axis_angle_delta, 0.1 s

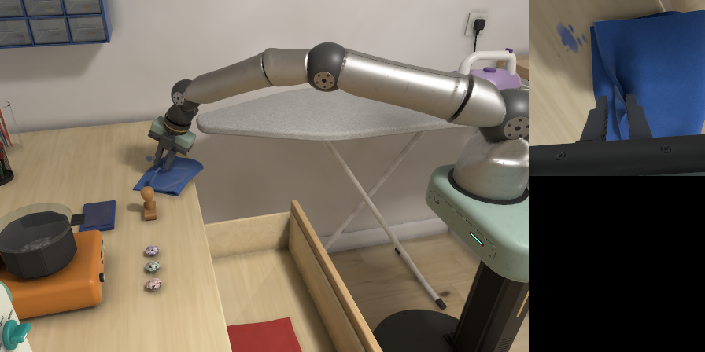R 738 -404 819, 36 -19 -91, -81 43 -41, 20. Base. Camera 725 653 1401, -22 -83 -52, -97 25 1

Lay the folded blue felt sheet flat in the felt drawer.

position: 1.4 -0.8 0.1; rotation: -0.54 -0.84 0.00 3.2
